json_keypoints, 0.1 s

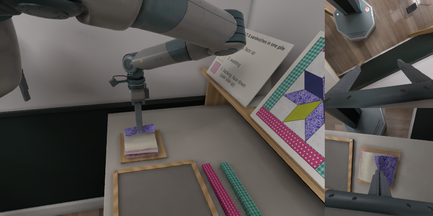R 466 -242 89, -15 -6 -99, 93 33 -16, 2. L 443 277 193, 0 0 -100, 0 100 0, 128. Base. Camera -222 -438 598, 85 13 -51, 15 -99 1
{"right": {"points": [484.2, -234.9, 207.0, 456.2, -245.5, 90.3, 476.7, -238.3, 86.8]}, "left": {"points": [443.2, 276.7, 313.3, 443.0, 350.7, 193.3, 443.0, 202.7, 193.3]}, "base": [0.0, 0.0, 0.000]}

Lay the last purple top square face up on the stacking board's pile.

{"right": {"points": [484.1, -234.6, 205.6, 453.8, -245.5, 89.6, 472.4, -239.1, 85.9]}, "left": {"points": [442.8, 276.6, 313.4, 442.7, 350.6, 193.4, 442.8, 202.6, 193.5]}}
